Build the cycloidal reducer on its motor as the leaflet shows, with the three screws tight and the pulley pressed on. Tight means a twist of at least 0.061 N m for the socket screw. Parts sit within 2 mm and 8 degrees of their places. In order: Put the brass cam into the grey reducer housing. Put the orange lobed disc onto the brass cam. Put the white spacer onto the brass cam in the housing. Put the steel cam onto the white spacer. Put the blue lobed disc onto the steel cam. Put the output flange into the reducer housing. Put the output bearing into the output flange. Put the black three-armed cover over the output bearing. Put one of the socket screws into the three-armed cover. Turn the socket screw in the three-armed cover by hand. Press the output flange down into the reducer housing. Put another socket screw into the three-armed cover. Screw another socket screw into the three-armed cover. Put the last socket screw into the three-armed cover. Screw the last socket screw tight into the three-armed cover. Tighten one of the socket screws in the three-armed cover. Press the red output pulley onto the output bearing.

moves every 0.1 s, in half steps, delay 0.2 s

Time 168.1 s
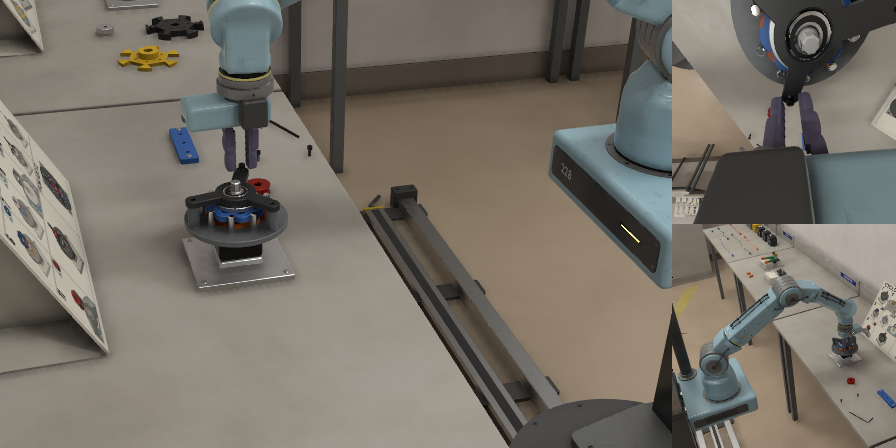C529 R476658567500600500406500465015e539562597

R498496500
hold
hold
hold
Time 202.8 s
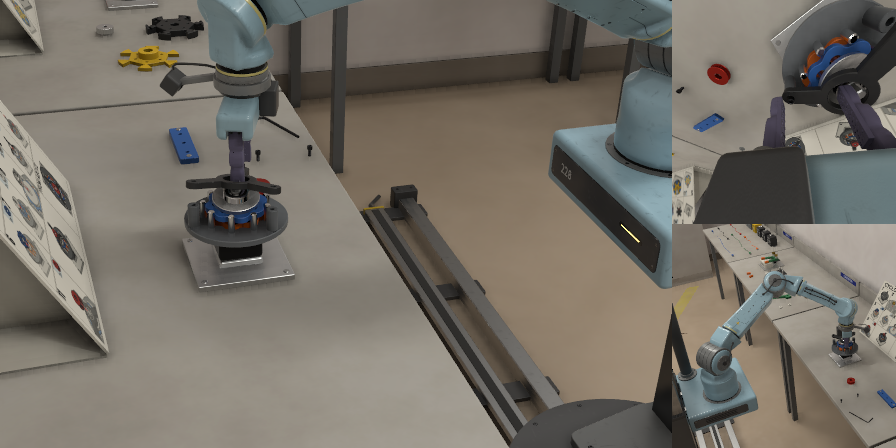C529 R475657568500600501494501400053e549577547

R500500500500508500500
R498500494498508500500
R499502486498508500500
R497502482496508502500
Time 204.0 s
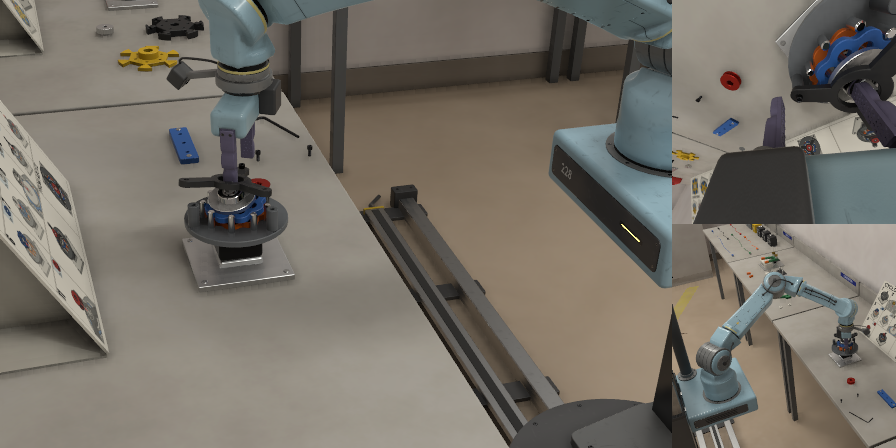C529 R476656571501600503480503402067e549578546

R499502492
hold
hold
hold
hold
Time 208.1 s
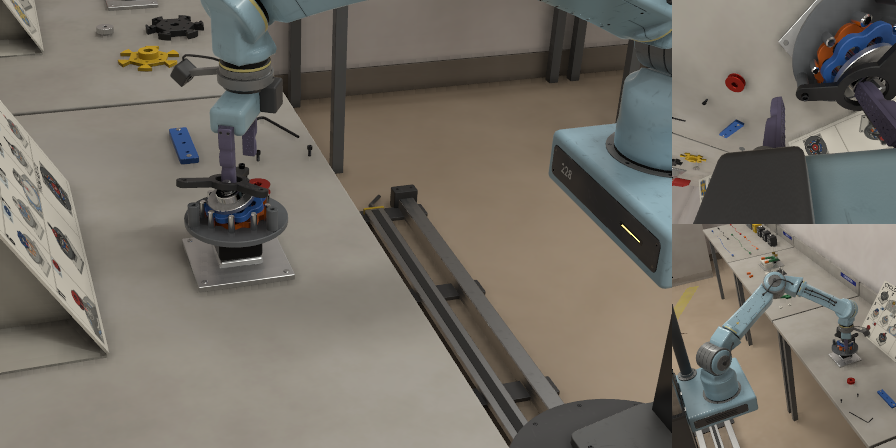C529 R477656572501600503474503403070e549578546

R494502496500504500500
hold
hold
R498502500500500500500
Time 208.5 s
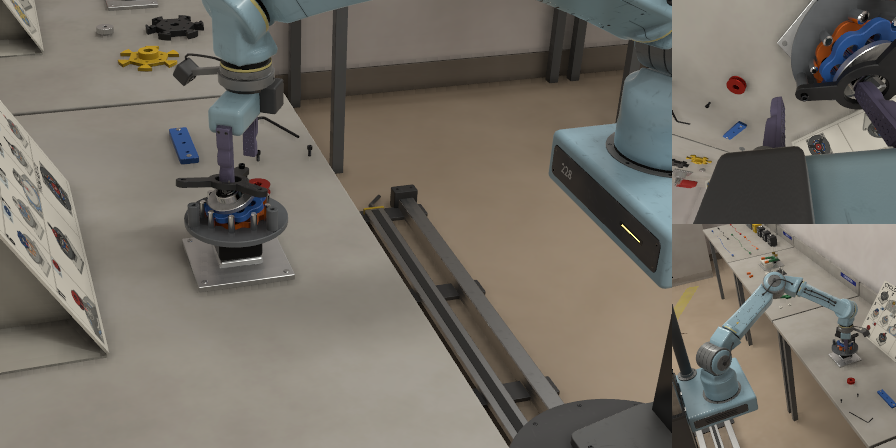C529 R477656572502600502472502404070e549578546

hold
hold
R498502496
hold
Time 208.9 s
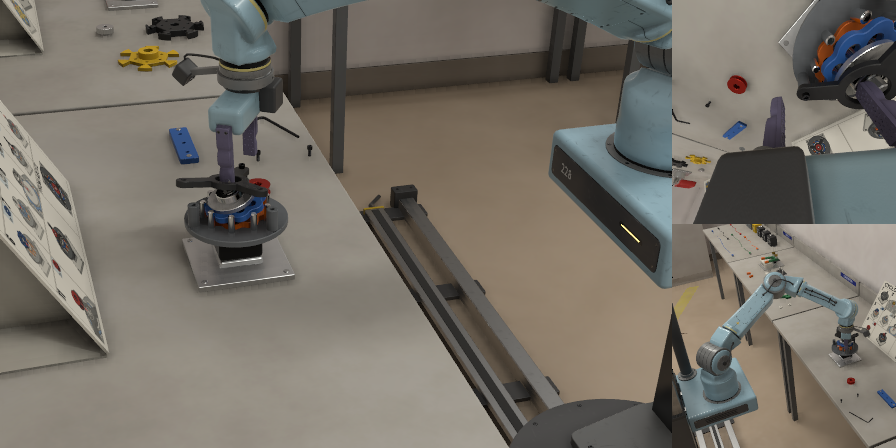C529 R477656572502600502473502404070e549578547

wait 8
R498500496
hold
R498500498
hold
hold
R498494496
R496490496
R496486496
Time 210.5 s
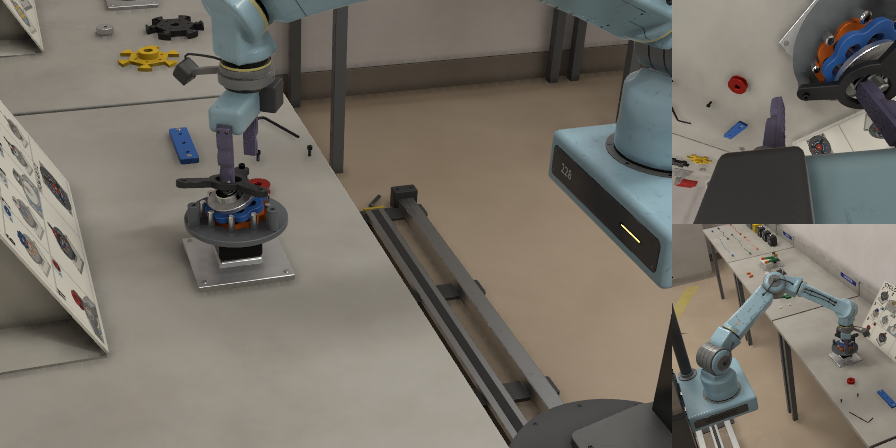C529 R477656572502600502472503404070e549578546

R498486496
R498486496
R500486496
hold
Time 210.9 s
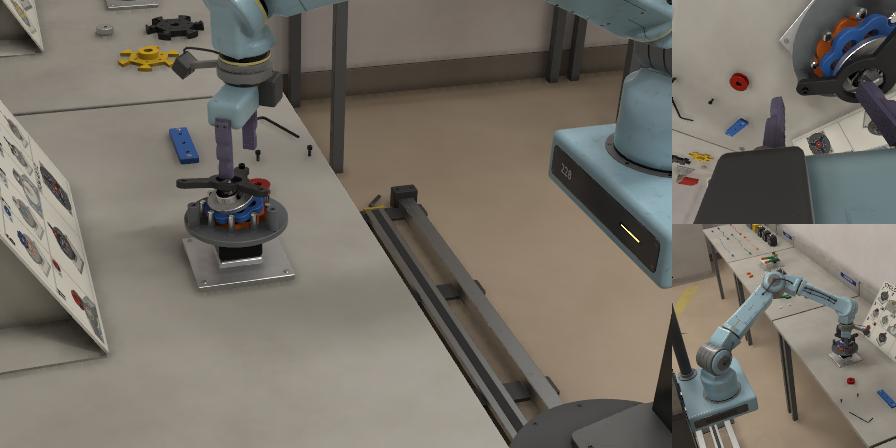C529 R476653572502600502472503404072e550577546

R500498502
hold
hold
hold
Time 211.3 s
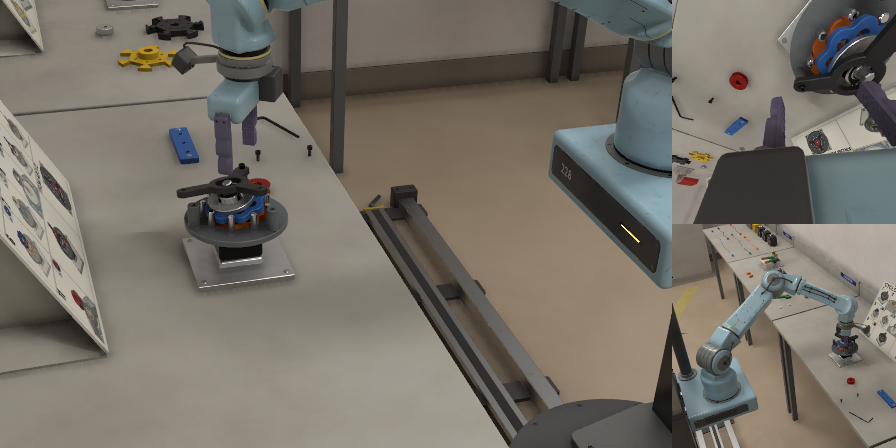C529 R477652572502600502472502404072e550576547

R500500500498500502500
hold
R500500500
R500502500498500502500
hold
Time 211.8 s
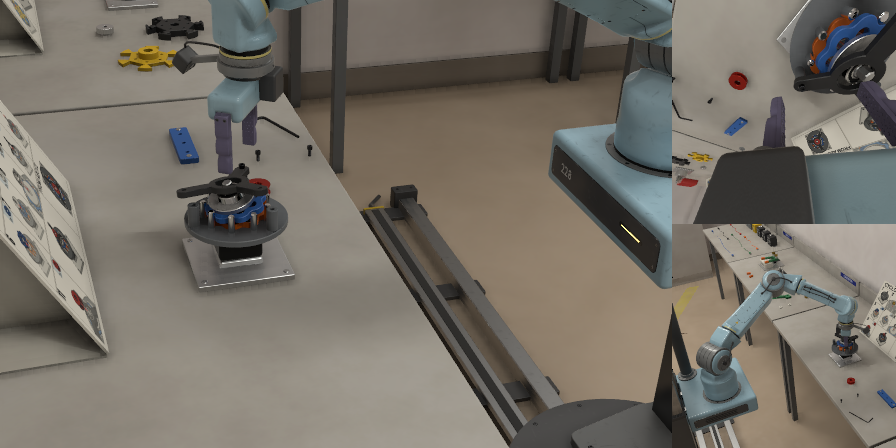C529 R477652572501600501472501404072e550576547

hold
hold
R500500500500496500500
R500500500500474500500
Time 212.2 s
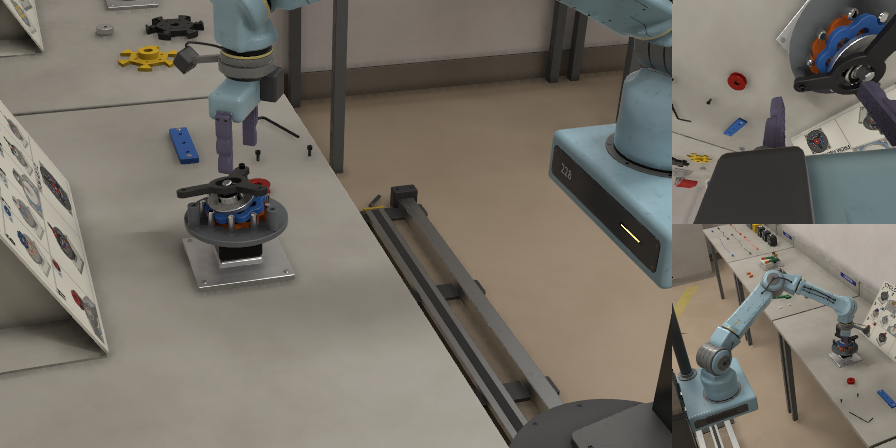C529 R477653572500600500472500404072e550576547

R498500500500452500500
R500498500500442500500
R500500500500438500500
R500500500500440500500
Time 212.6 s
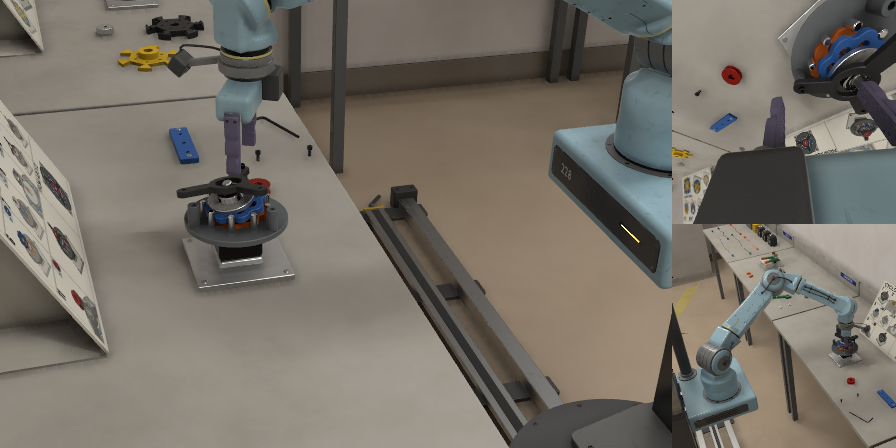C529 R476653572500600500490500400072e550574549

R500500502500440500500
R500498500500440500500
R500500500500440500500
R500500500500440500500
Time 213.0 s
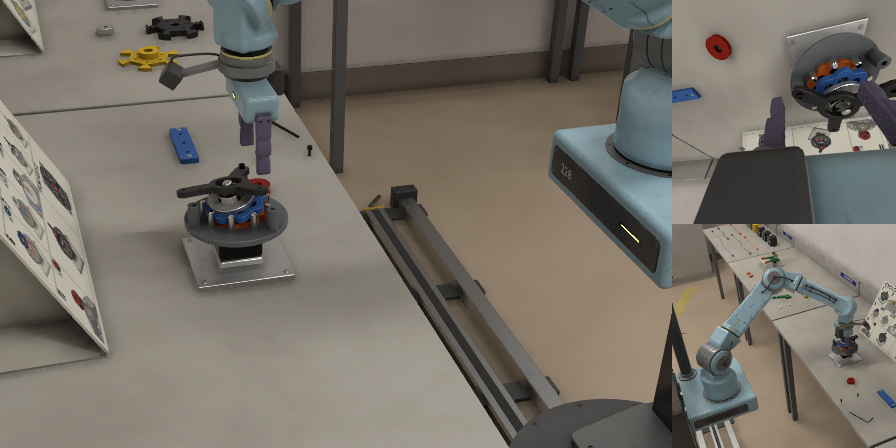C529 R477652572500600500542500409072e550568555

R502500502500440500500
R500500500500440498500
R500500500500442498500
R500500500500440500500
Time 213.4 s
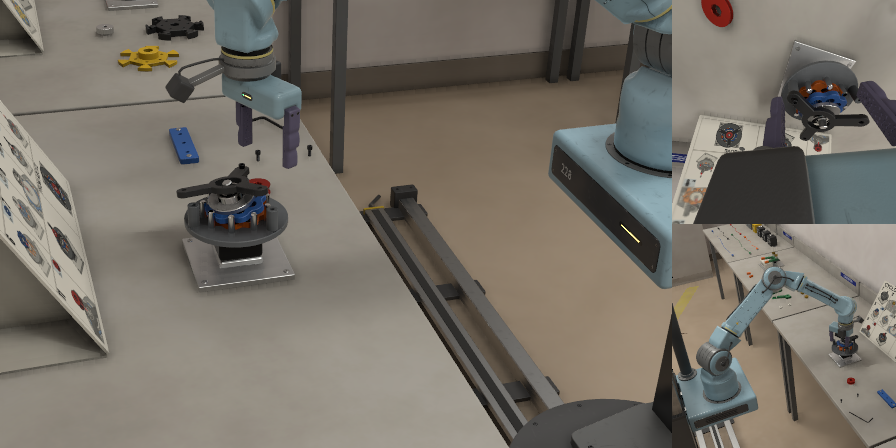C529 R477652572499600500574500433072e549565559

R500500500500440500500
R500500500500440500500
R500500500500440500500
R502498500500440500500
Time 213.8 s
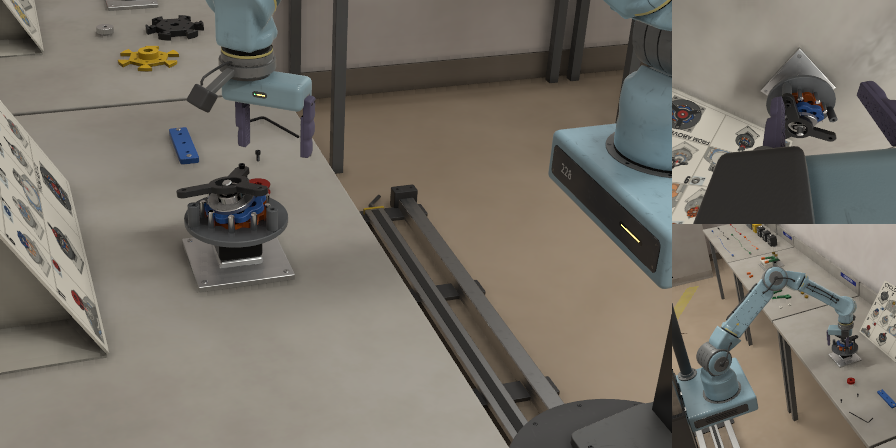C529 R477652572500600500596500473072e548563564

R500500500500440500500
R500502500500440500500
R500500500500442500500
R500498500500442500500
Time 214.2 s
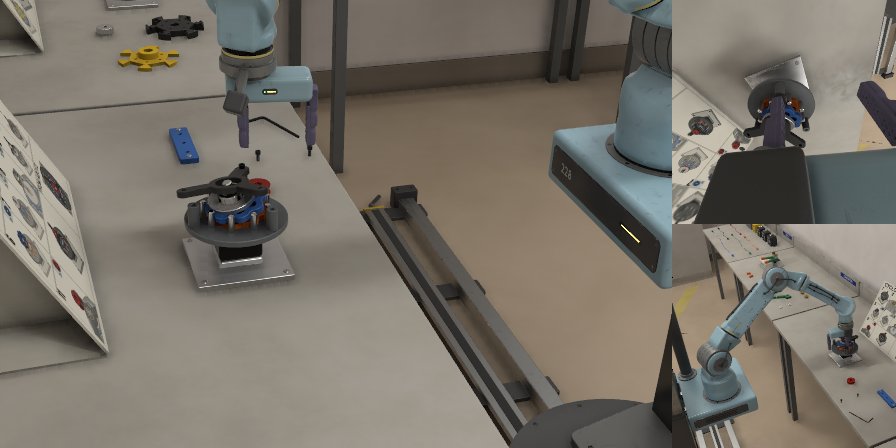C529 R477652572500600500598500520072e548560569

R500500500500442500500
R500500500500440498500
R500500500500440498500
R500500500500440500500
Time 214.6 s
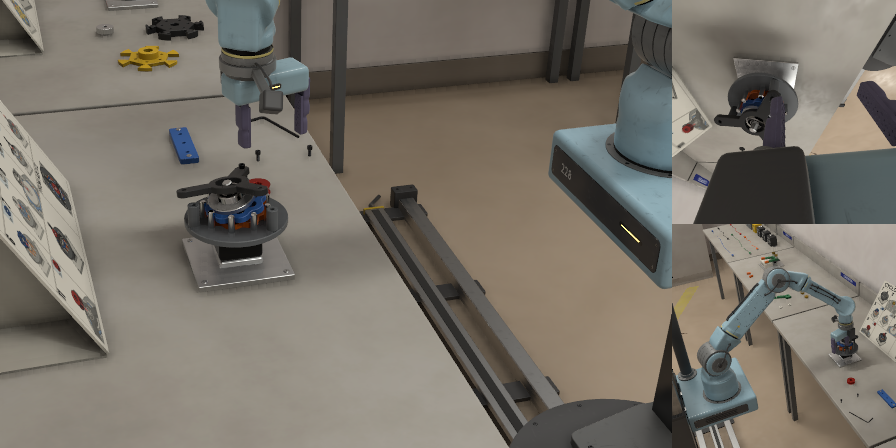C529 R477652572499600500580500560072e547559574

R500500500500440500500
R500500500500440500500
R500500500500440500500
R500500500500440500500
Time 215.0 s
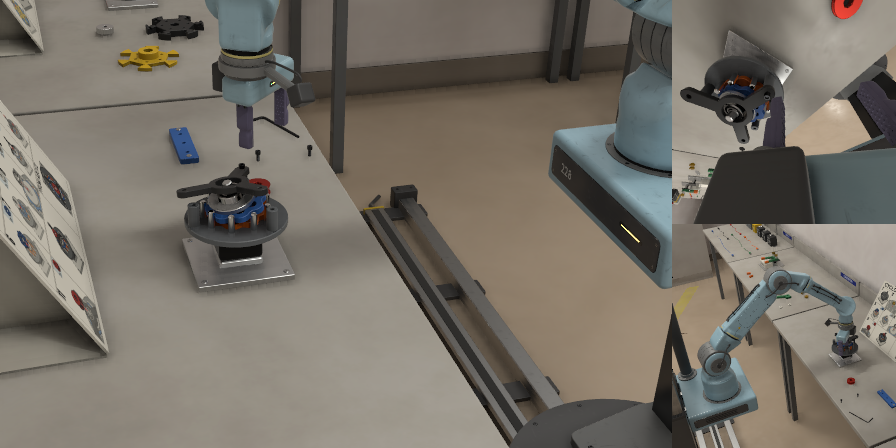C529 R477652572500600500539500592072e545558580

R500500500500440500500
R500500500500442500500
R500500498498440500500
R500500500498440500500
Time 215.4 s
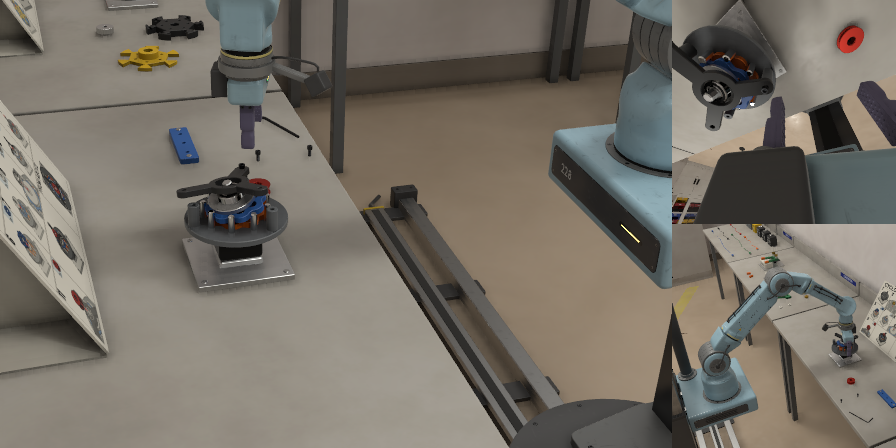C529 R477653572500600500493500600072e545558584

R500500500500442500500
R500500500500442500500
R500500500500440500500
R500500500500440500500
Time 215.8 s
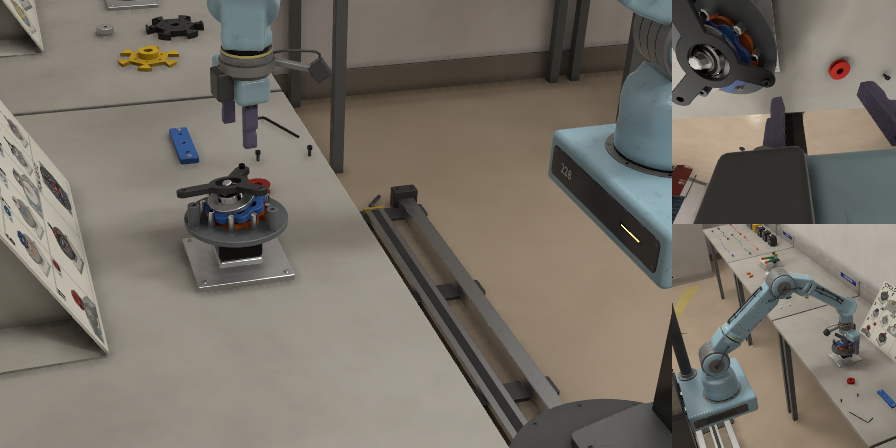C529 R477652572501600500450500587072e543558589

R502500500500440502500
R500500500500440502500
R500498502500440500500
R500500500500440498500
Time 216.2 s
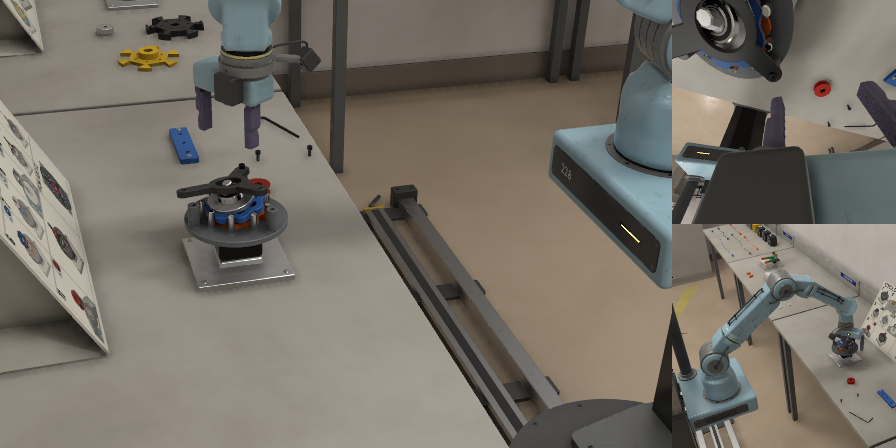C529 R477653572500600500420500559072e543558592

R500500500500442500500
R500500500500440500500
R500500500500440500500
R500502500498446500500
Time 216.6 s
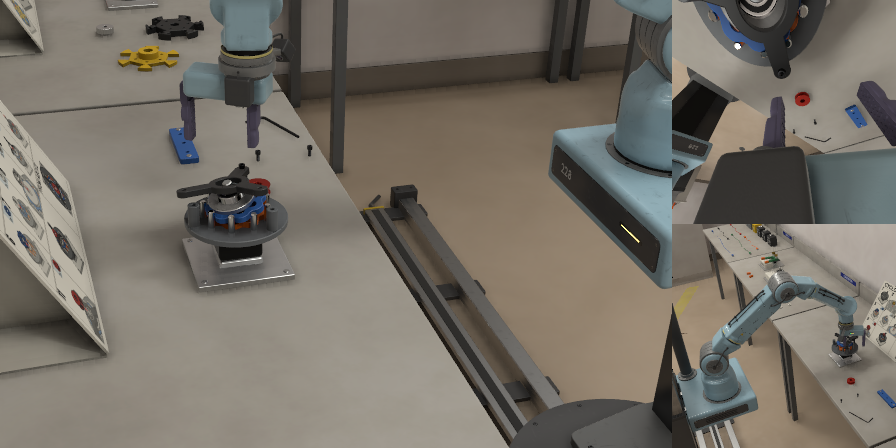C529 R477652572500600500401500511072e542558597

R500502500500468500500
R500500500500490500500
hold
hold
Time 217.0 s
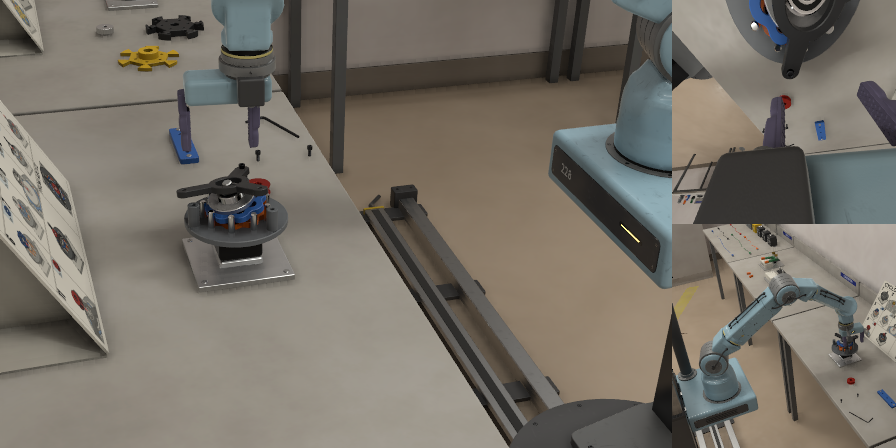C529 R477653572500600500402500480072e541559599

hold
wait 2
R500502500
R500508500
R500512500
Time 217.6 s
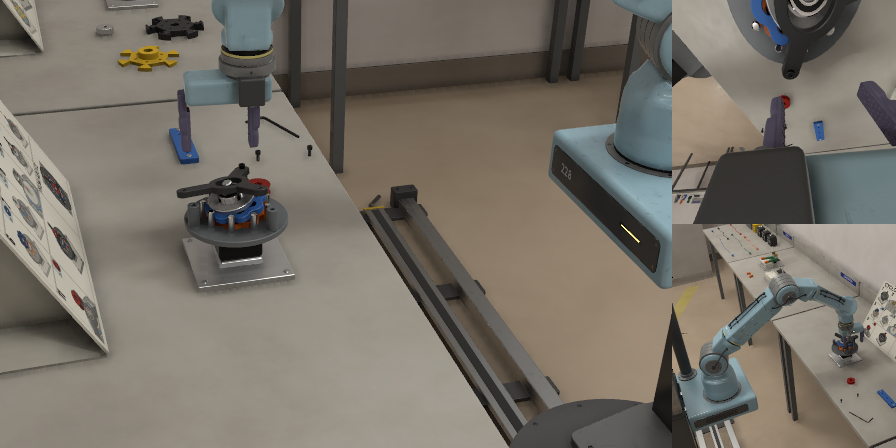C529 R477652572500600500402500479072e541559599

R500512500
R500510500
R500510500
R500508500
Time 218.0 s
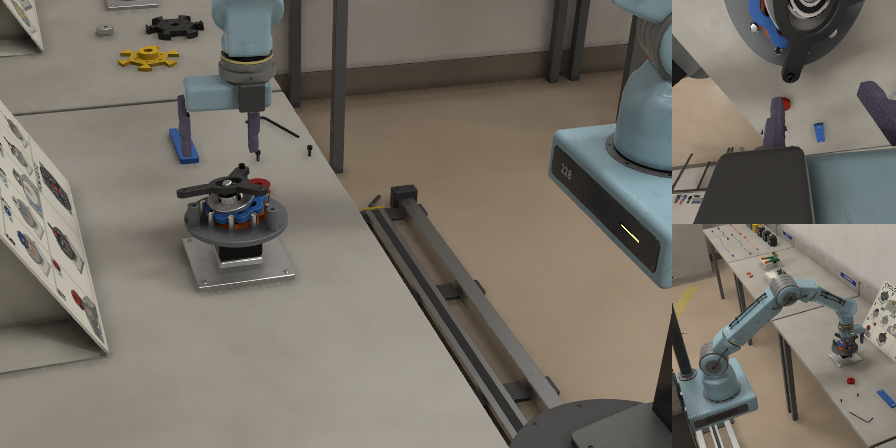C529 R477655572500600500402500480072e540560599

R500504500
hold
hold
R500500500500500500460
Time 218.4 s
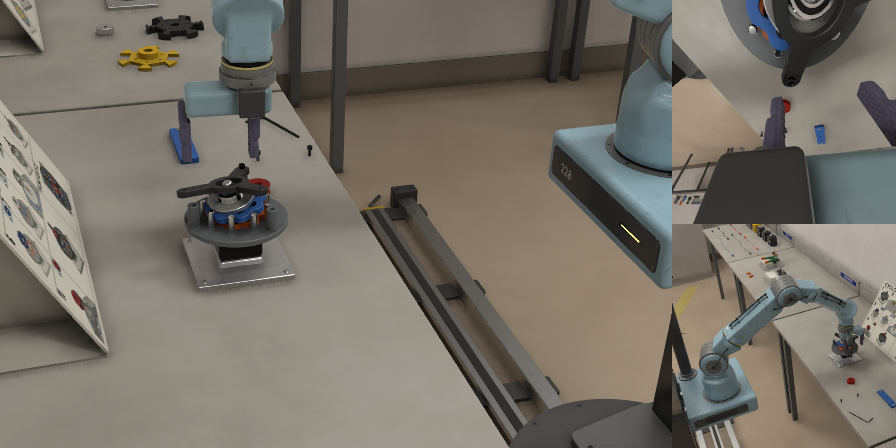C529 R477656572500600500402500480072e540560599

R500500500500500500460
R500500500500500500460
R500500500500500500460
R500500500500500500460
R500500500500500500471
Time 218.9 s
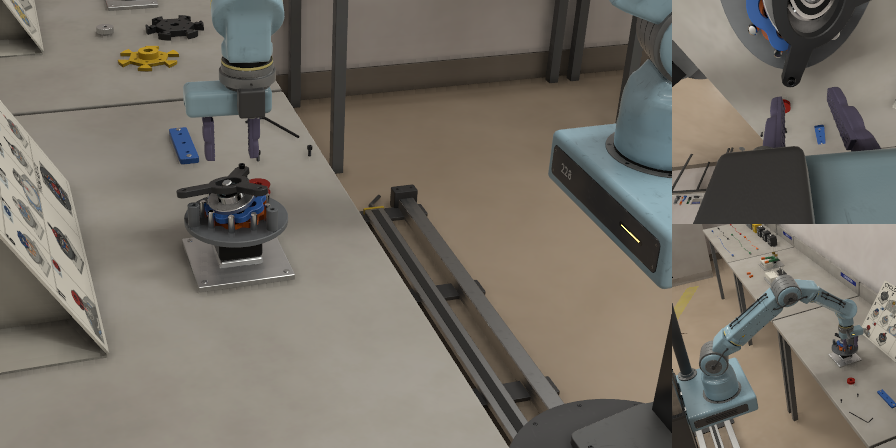C529 R477656572500600500402500480036e540560599

hold
hold
hold
hold
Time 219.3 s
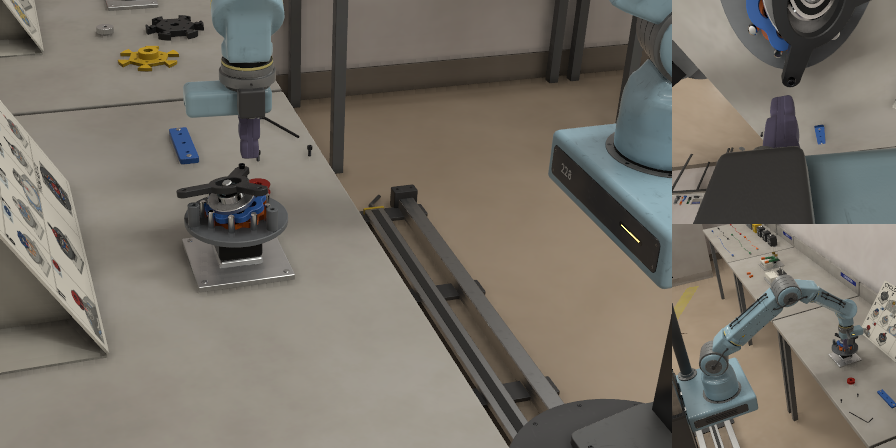C529 R477656572500600500402500480000e540560599

hold
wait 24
R500500500500500500540
R500500500500500500540
R500500500500500500540
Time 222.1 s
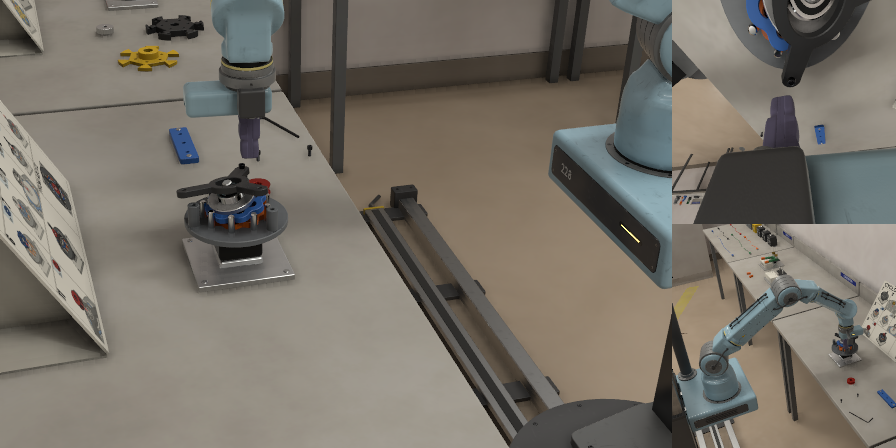C529 R477656572500600500402500480000e540560599

R500500500500500500540
R500500500500500500540
R500500500500500500532
hold
